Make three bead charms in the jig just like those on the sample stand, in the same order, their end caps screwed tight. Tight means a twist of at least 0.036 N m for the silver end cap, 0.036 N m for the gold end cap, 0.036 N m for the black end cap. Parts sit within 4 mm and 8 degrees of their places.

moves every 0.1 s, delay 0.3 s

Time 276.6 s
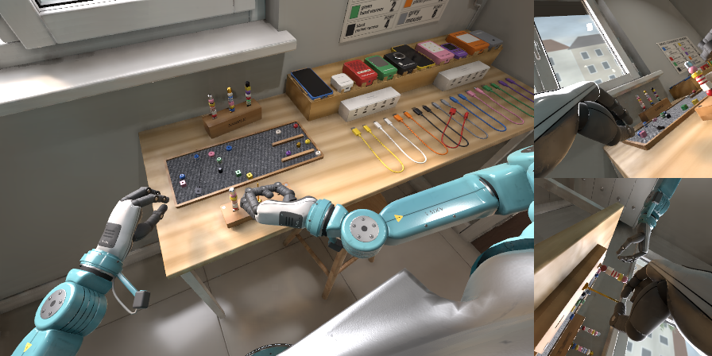C553 R497606327463528589407488465003t518534606i518561608m506543574e604569306 L446615320532559575500579438002t515462624i521445625m504444625e414602200

R493494516483503495500
R493497517483503496500t500498500
R492499517483503496500
R492499517483503495500t500498500i500501500
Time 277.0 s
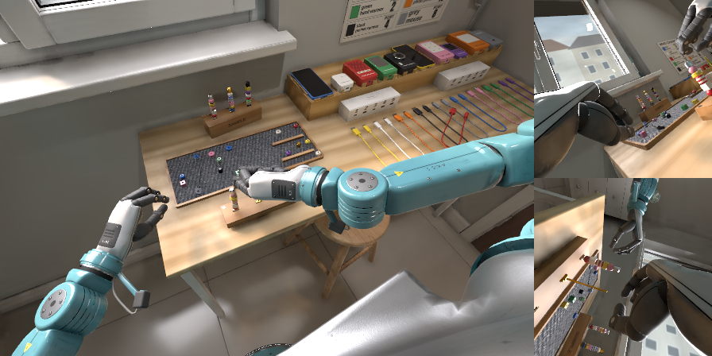C553 R495599332469548582405487471006t518532606i518563608m506543574e603562312 L446615320531559575500579438002t515462624i521445625m504444625e414602200

R492498517483503495500e486484515
R492498517483503496500
R491498518483503496500
R490500519483502495500
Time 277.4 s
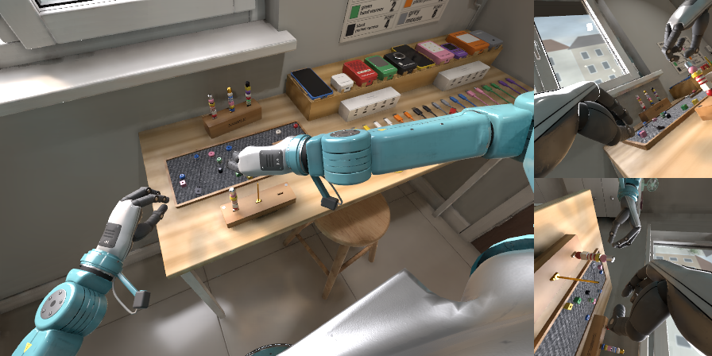C553 R492599339476568569403488479009t518530606i518564608m506543574e598557317 L446615320531559575500579438002t515462624i521445625m504444625e414602200

R490499521483502495500
R489499522483503496500
R488503524483503496500
R486509526483503495500
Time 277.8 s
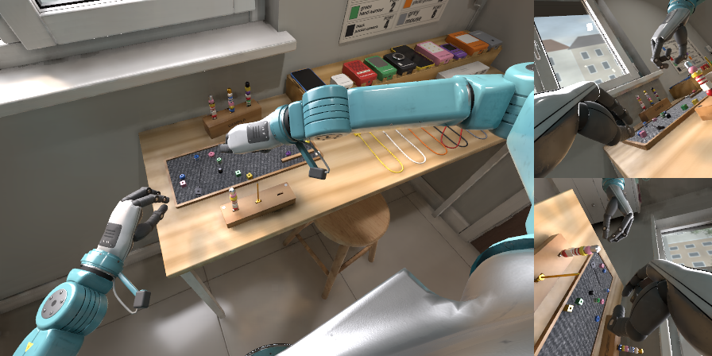C553 R489599345482582554402489485010t518529606i518564608m506543574e591552324 L445616321531559575500579438002t515462624i521445625m504444625e414602201

R486515528483503495500
R485519529484503496500
R486523529486503496500
R487525527487503497500
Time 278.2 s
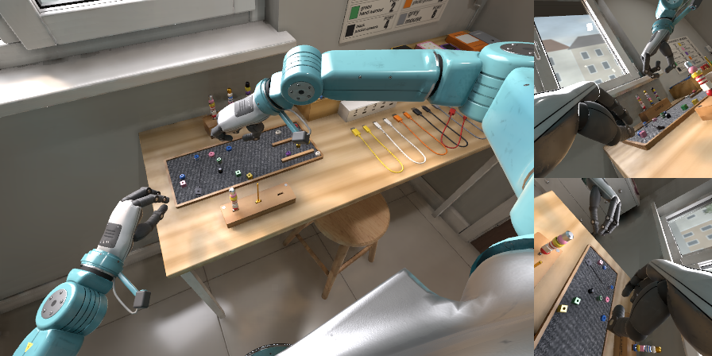C553 R484601356491595531401493491010t518529606i518564608m506543574e581549329 L445616321531559575500579438002t515462624i521445625m504444625e414602201

R489529523489502497500
R491532518492502498500
R494533512495501498500
R497529507498501499500
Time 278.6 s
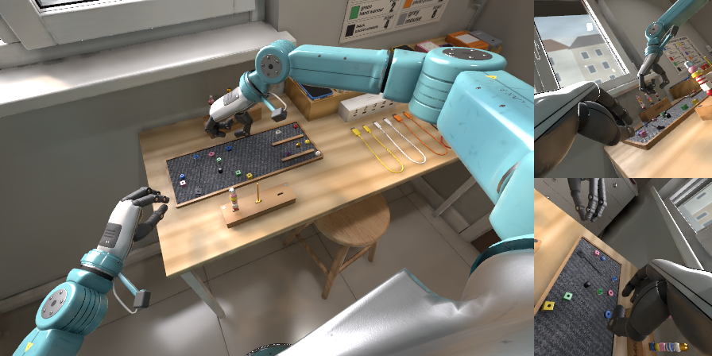C553 R479609365497599512400497495010t518529606i518564608m506543574e566553332 L445616321531559575500578438002t515462624i521445625m504444625e414602201

R499522503
R500514502
R500507501
hold
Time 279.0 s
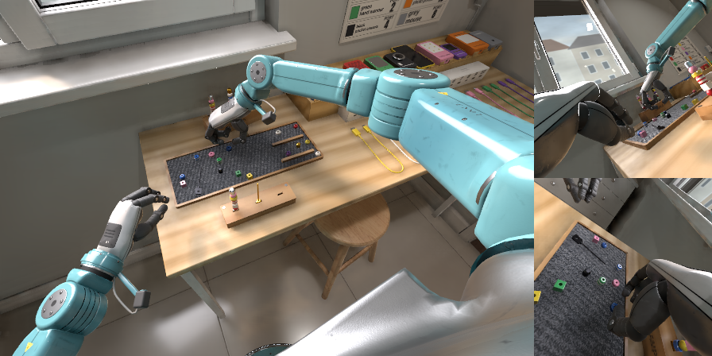C553 R475623371500600500400500497010t518529606i518564608m506543574e553560331 L445616321531559575500578438002t515462624i521445625m504444625e414602201

hold
hold
R499501501
R499503502
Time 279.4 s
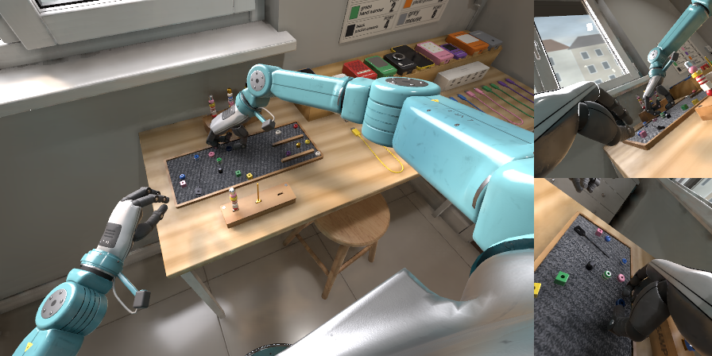C553 R475627372500600501400500498010t518529606i518564608m506543574e551562330 L445616321531559575500579438002t515462624i521445625m504444625e414602201

R499504501
R500504501
R500503500
R500502500
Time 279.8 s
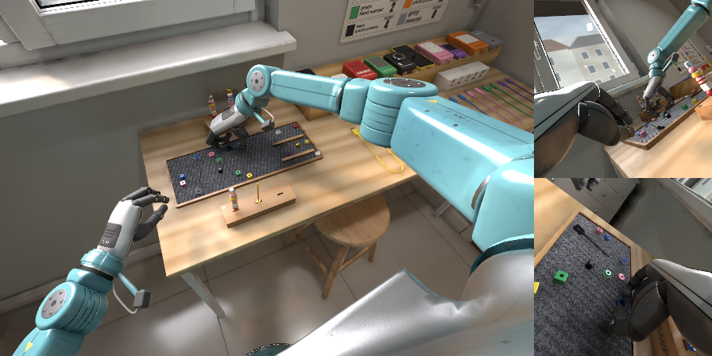C553 R475628372500600501400500498010t518529606i518564608m506543574e551562330 L445616321531559575500579438002t515462624i521445625m504444625e414602201

hold
hold
Rt500503500i500497500
Rt500505500i501494500
hold
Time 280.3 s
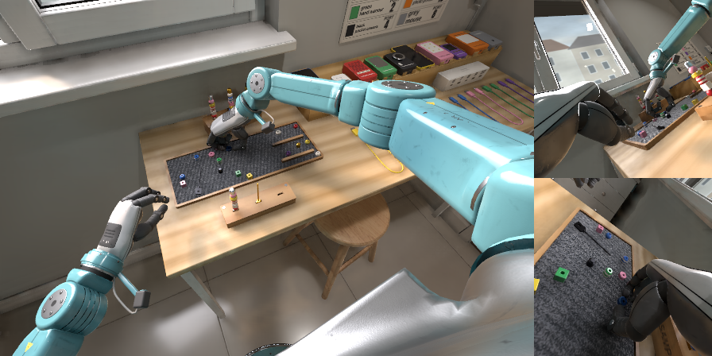C553 R475629372500600501400500498010t518529606i518564608m506543574e550563330 L445616321532559575500579438002t515462624i521445625m504444625e414602201

Rt500503500i501494500
Rt500499499i500499499
Rt500501498i500497497m500500498
Rm500500497
Rt500504499i500496499m500500497
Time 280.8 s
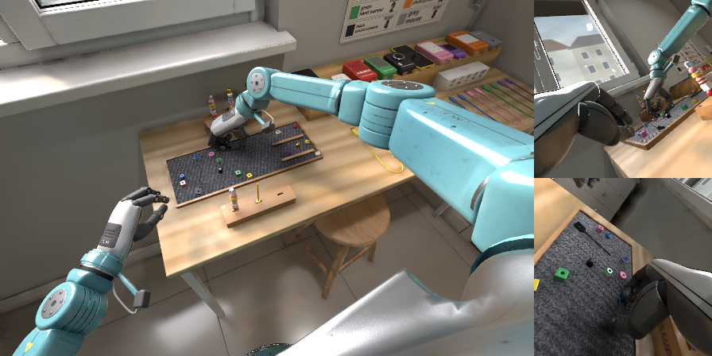C553 R475629372500600501400500498004t518533607i518560609m506543574e550563330 L445616321531559575500579438002t515462624i521445625m504444625e414602201

Rt500503499m500500497
Rm500500497
Ri501496498m500500497
Rm500500497
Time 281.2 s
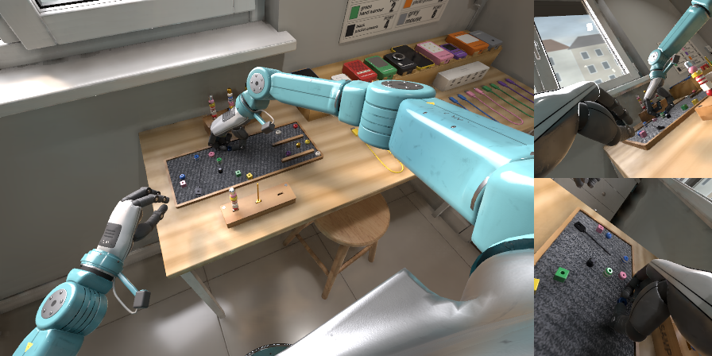C553 R475629372500600501400500498004t518533606i518559608m506543571e550563330 L445616321532559575500579438002t515462624i521445625m504444625e414602201

R500499500e501496502
R500496500m500500497
R500493500
R500492501
